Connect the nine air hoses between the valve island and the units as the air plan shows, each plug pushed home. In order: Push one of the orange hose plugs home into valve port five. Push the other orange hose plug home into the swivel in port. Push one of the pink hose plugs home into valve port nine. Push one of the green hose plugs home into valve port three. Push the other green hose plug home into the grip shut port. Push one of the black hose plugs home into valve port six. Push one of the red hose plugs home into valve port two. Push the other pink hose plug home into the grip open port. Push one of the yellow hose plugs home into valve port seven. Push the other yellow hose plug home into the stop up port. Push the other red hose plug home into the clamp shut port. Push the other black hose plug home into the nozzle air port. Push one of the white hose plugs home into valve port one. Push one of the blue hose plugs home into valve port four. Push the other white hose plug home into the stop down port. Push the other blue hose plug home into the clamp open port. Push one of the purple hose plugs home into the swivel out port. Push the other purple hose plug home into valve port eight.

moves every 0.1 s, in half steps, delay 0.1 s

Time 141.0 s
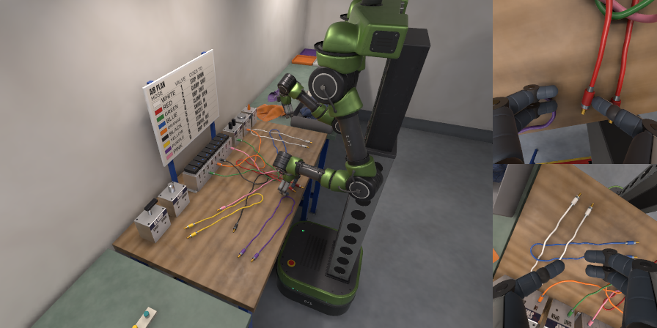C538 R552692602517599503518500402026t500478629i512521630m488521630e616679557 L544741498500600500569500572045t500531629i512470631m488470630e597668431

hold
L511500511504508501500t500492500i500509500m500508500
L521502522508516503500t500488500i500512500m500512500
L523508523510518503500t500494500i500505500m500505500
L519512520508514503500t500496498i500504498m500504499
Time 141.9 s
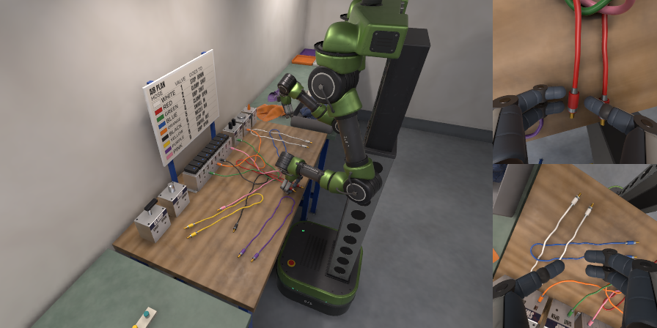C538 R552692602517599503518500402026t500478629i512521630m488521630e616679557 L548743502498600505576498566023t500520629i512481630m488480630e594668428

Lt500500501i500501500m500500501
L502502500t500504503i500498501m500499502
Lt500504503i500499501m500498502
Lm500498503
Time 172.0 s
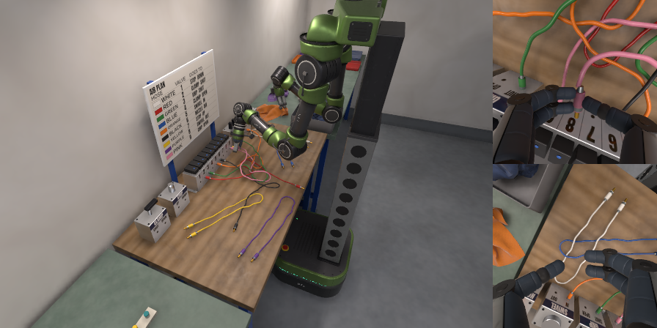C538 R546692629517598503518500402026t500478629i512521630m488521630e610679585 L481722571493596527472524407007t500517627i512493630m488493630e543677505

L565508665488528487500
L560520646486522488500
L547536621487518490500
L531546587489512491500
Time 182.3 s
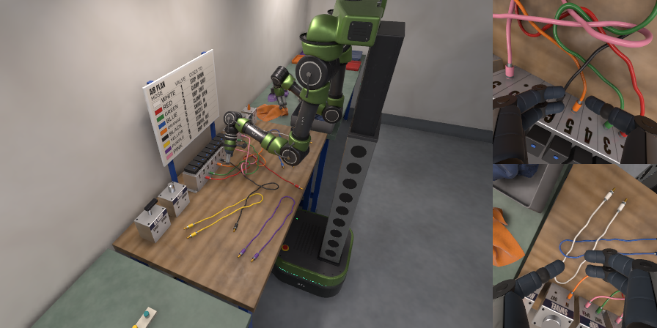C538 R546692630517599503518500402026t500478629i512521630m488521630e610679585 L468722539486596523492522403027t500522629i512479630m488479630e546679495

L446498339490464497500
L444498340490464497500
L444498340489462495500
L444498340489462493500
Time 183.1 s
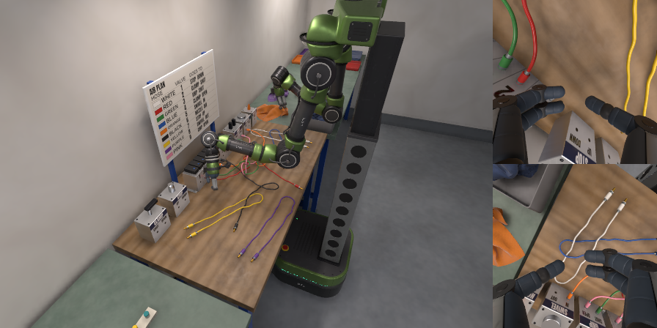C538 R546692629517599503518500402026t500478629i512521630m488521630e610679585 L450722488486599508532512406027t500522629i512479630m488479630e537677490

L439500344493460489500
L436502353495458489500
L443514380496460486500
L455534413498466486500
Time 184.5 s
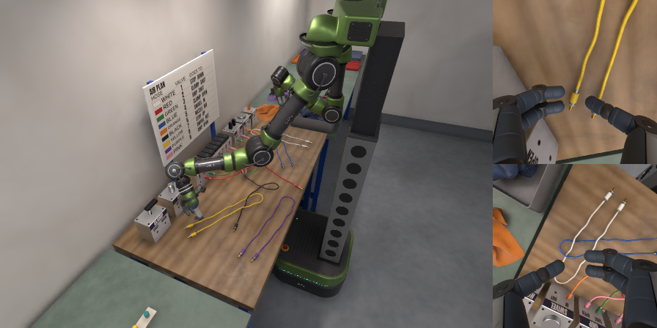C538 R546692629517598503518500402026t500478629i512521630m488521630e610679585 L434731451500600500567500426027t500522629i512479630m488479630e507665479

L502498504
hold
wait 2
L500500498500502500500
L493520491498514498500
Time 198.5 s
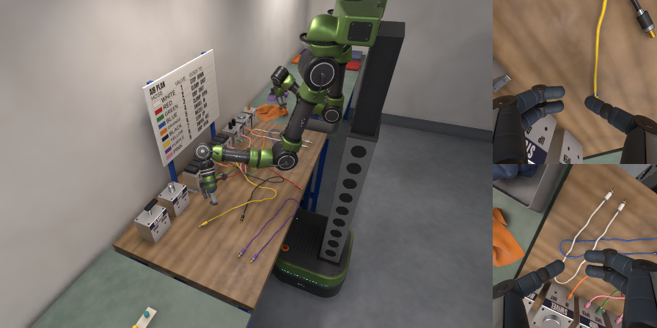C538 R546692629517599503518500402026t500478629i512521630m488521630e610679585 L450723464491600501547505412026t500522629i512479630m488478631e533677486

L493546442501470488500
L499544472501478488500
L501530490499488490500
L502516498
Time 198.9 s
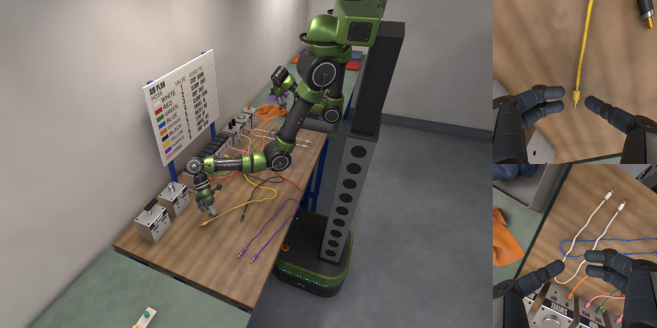C538 R546692629517598503518500402026t500478629i512521630m488521630e610679585 L449730454497600501562503421026t500522629i512479630m488478631e525674482

L502506500500498498500
hold
hold
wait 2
L502498502
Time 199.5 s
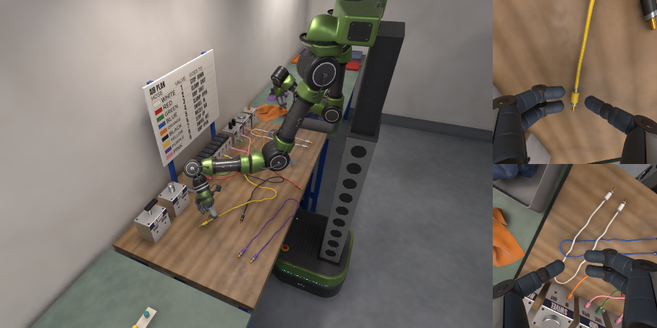C538 R546692629517598503518500402026t500478629i512521630m488521630e610679585 L449732454499600501563501422026t500522629i512479630m488478631e523673481

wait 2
L493518495498502498500
L484538486496504497500
L477552481493506495500
L477554479493506495500
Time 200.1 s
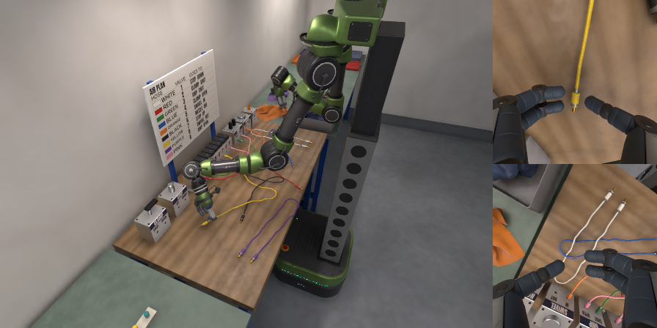C538 R546692629517599503518500402026t500478629i512521630m488521630e610679585 L447735453500600500562500421026t500522629i512479630m488478631e522673481

L484546486
L493536493
L500520498
hold
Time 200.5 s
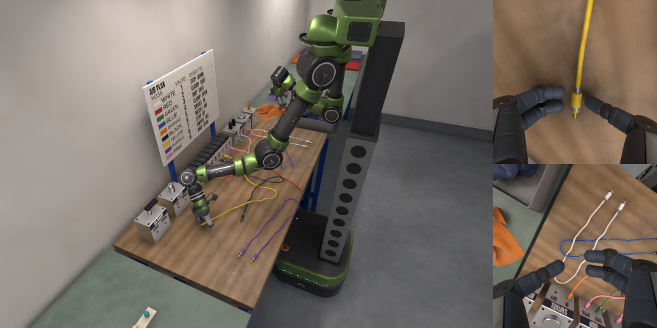C538 R546692629517598503518500402026t500478629i512521630m488521630e610679585 L445743450503600497560496420026t500522629i512479630m488478631e516670480

L504504500
Lt500501500
hold
Lt500501501
Lt500496501i500504501m500505501
hold
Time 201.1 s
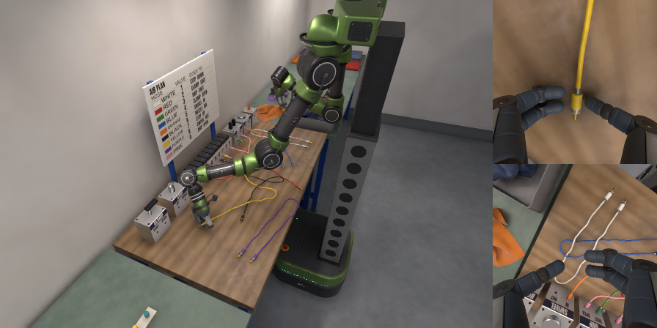C538 R546692629517598503518500402026t500478629i512521630m488521630e610679585 L445743450502600497560497420026t500522629i512479630m488479630e516670480

Lt500496500i500505500m500505500
Lt500495500i500505500m500505500
Lt500495500i500505500m500505500
Li500505500m500505500
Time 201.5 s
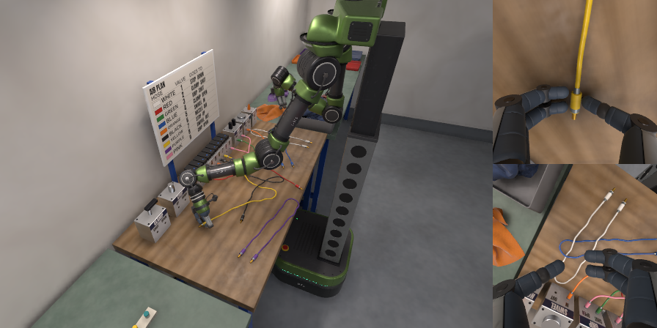C538 R546692629517599503518500402026t500478629i512521630m488521630e610679585 L445743450502600497560496420015t500517629i512484630m488485630e516670480

Lt500496501i500505500m500505500
Lt500500501i500501500m500501500
L504496501t500495497i500503498m500504498
L504480501t500490493i500507495m500508495
L500450502500502500500t500486490i500510493m500511493
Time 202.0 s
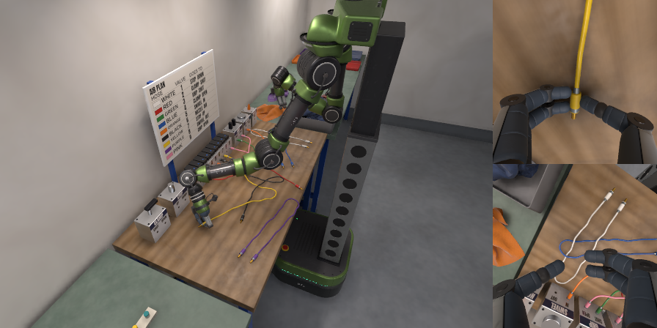C538 R546692629517599503518500402026t500478629i512521630m488521630e610679585 L445743450502600497560496420010t500514629i512487631m488487631e516670480

L496412499500506500500i500510494m500510494
L492394501502518500500t500488493i500510495m500511495
L487396506504532500500
L480420515506550501500
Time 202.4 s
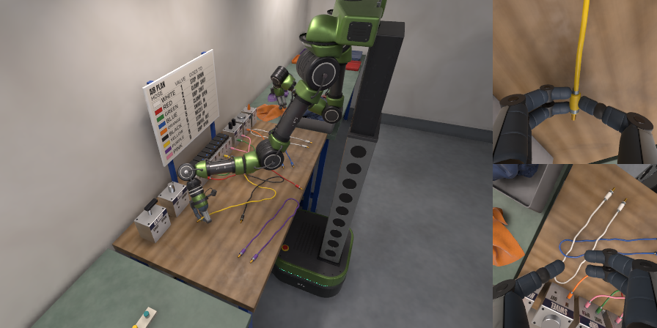C538 R546692629517598503518500402026t500478629i512521630m488521630e610679585 L444732450502600497557497418008t500512627i512488630m488488630e518671481

L471448524506568501500i500511495m500511494
L461474531504584501500
L454488534502594500500
L450498534500598502500
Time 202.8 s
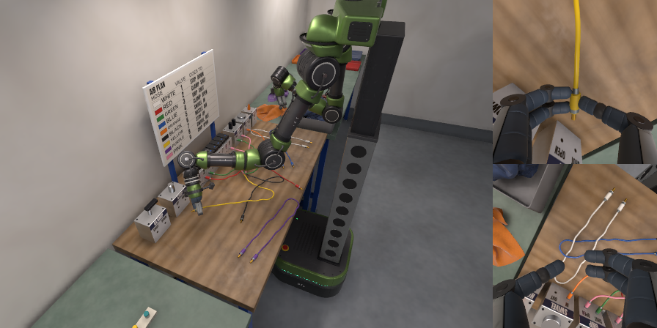C538 R546692629517598503518500402026t500478629i512521630m488521630e610679585 L439722453501600500528500404008t500512627i512488630m488488630e519672482

L446506535498596502500
L450520532498588502500
L457536527498574502500
L468548520500552502500
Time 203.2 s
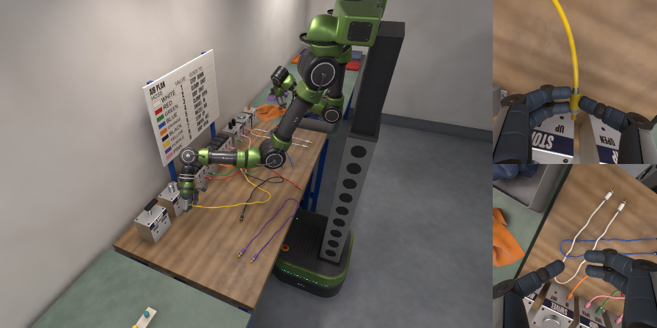C538 R546692629517598503518500402026t500478629i512521630m488521630e610679585 L431723458501600499476500403007t500512627i512488630m488488630e520672484

L479548513502532504500
L489536509
L497520504
L500508502
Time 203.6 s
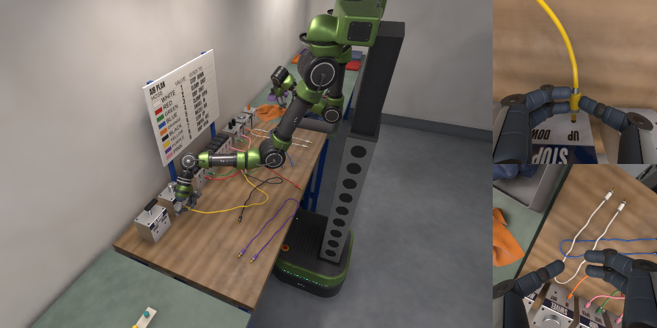C538 R546692629517598503518500402026t500478629i512521630m488521630e610679585 L426730461501600500453500412007t500512627i512488630m488488630e520672484

hold
hold
hold
L492504503t500489494i500511493
L483508506
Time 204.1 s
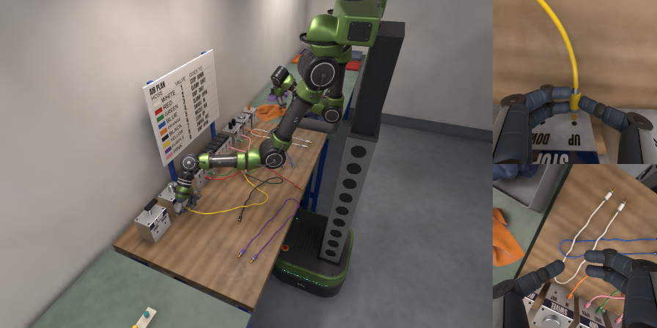C538 R546692629517598503518500402026t500478629i512521630m488521630e610679585 L426732461500600500453500412007t500512627i512488630m488488630e520672484

L477508509
L479506509
L483504510
L485502510
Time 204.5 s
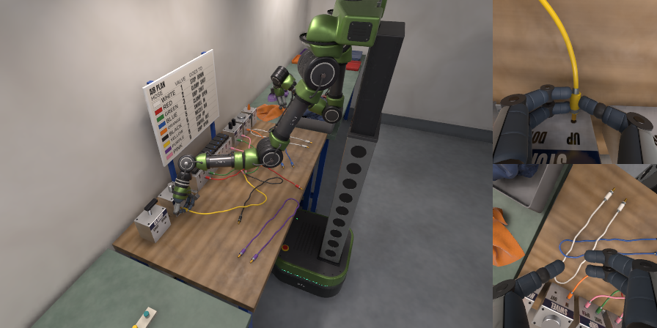C538 R546692629517598503518500402026t500478629i512521630m488521630e610679585 L423733462500600500453500412007t500513627i512488630m488488630e517671484

L485500510
L487498508
L489496505
hold
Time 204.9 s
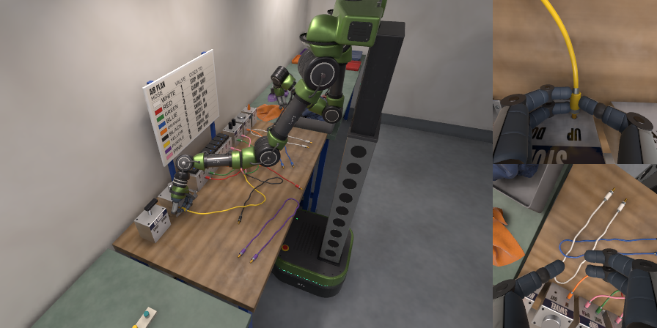C538 R546692629517599503518500402026t500478629i512521630m488521630e610679585 L420734464500600500453500412007t500513627i512488630m488489630e515670485

hold
hold
hold
L500498500t500494498i500506497m500506497
L502498500t500499500i500501500m500501500
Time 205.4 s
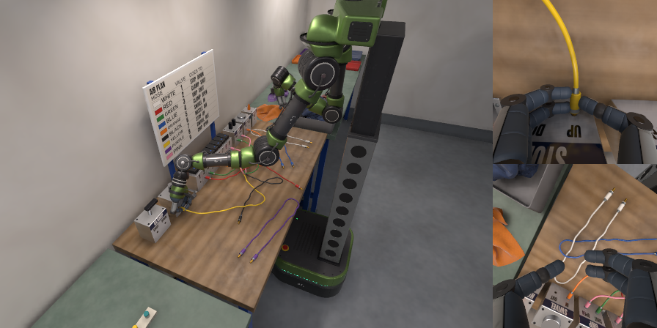C538 R546692629517598503518500402026t500478629i512521630m488521630e610679585 L420734464500600500453500412007t500513627i512488630m488489630e514669485

L508500497t500501500i500499500m500499500
L514500496t500503500i500497500m500497500
L516502496t500502499i500498499
hold
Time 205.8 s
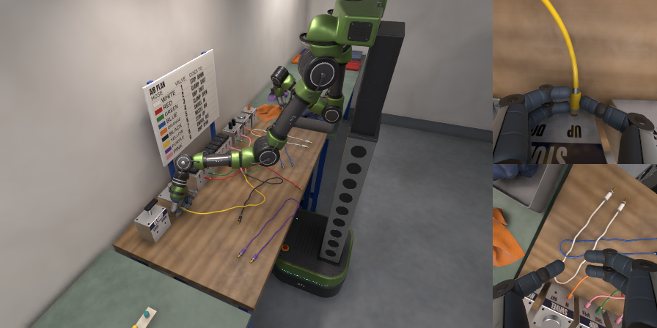C538 R546692629517598503518500402026t500478629i512521630m488521630e610679585 L420734464500600500453500412011t500515628i512486631m488487631e515670485

hold
hold
L502498500
Lt500500501i500499501m500498500
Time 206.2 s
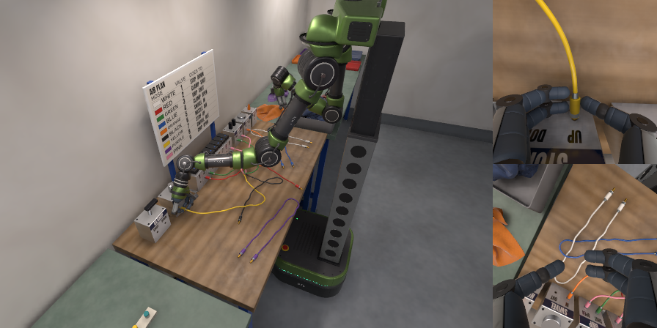C538 R546692629517598503518500402026t500478629i512521630m488521630e610679585 L421734463500600500453500412014t500516628i512485630m488485631e516670485

Lt500501501
Lt500497502i500504501m500505500
Li500505500m500505500
Lt500496501i500505500m500505500
Lt500501500i500505500m500500499
Li500505500
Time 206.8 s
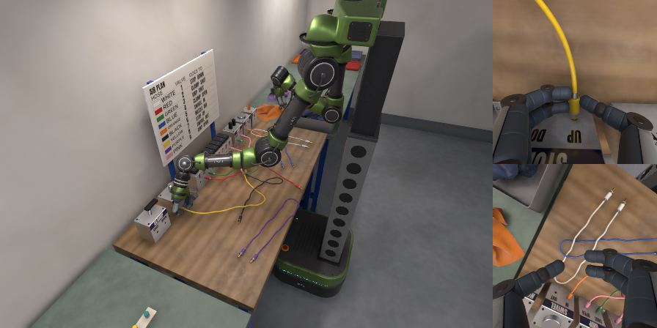C538 R546692629517598503518500402026t500478629i512521630m488521630e610679585 L421734463500600500453500412010t500514630i512488631m488487631e516670485

Li500506499m500500499
Li500506499
L500498500i500506499
L496498502i500506499
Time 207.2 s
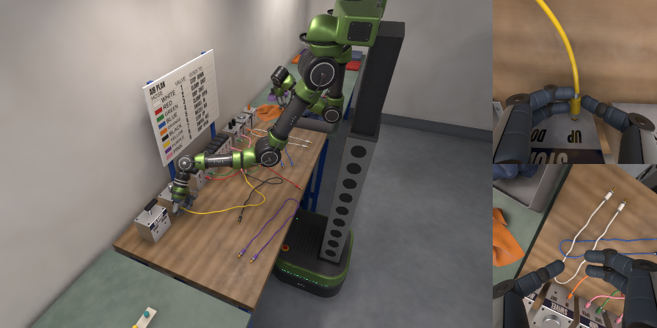C538 R546692629517598503518500402026t500478629i512521630m488521630e610679585 L421734463500600500453500412010t500516630i512492631m488487630e516670485

L489496505i500506499
L481494508i500507499
L475492511t500497498i500503497m500502499
L471492512t500491495i500508494m500506497
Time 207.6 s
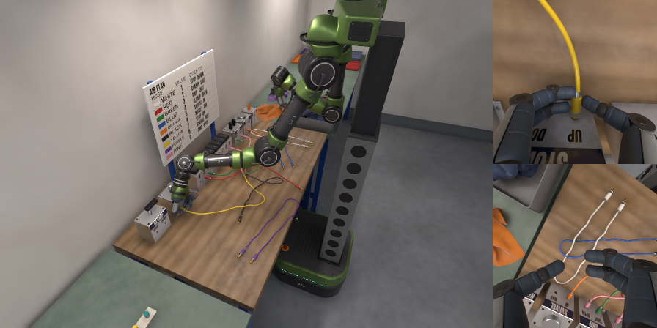C538 R546692629517599503518500402026t500478629i512521630m488521630e610679585 L421734464500600500453500412010t500517630i512493633m488487630e515670485

Lt500486491i500512491m500510495
L486496504t500485490i500516490m500510495
L506498497t500487492m500508496
L511498495
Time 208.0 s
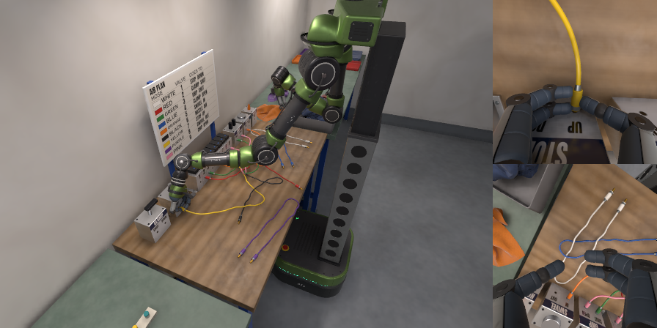C538 R546692629517599503518500402026t500478629i512521630m488521630e610679585 L419733465500600500453500412007t500514628i512490633m488490629e512668485

L511500495
hold
hold
hold
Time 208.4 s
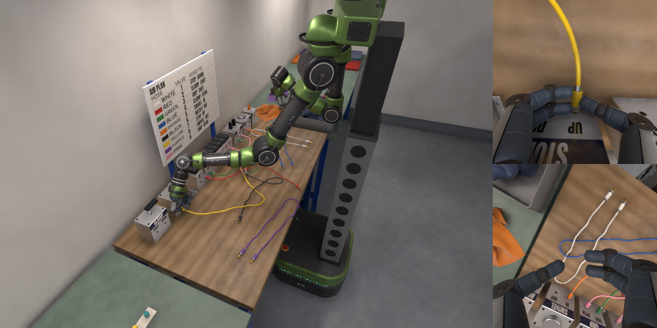C538 R546692630517598503518500402026t500478629i512521630m488521630e610679585 L419733464499600500453500412007t500514627i512490633m488490629e514669485

L496498502
L487496508
L485496508
L487496508
